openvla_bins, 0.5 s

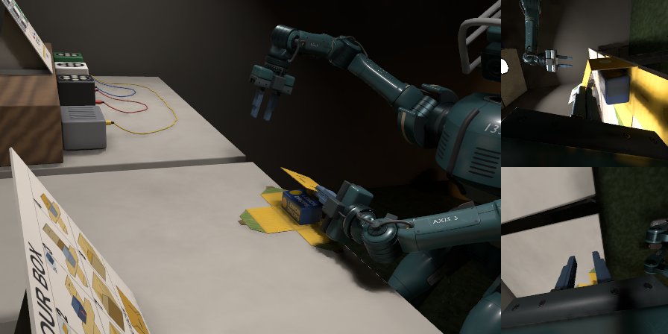R 29 -144 1252, -30 92 24, 87 16 47, 30. L 151 55 986, -39 -36 84, -42 89 18, 0. Base. Camera 474, 9 -93 -36

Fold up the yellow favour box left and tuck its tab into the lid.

128 128 128 128 128 128 70 127 132 130 137 137 108 3 128 128 128
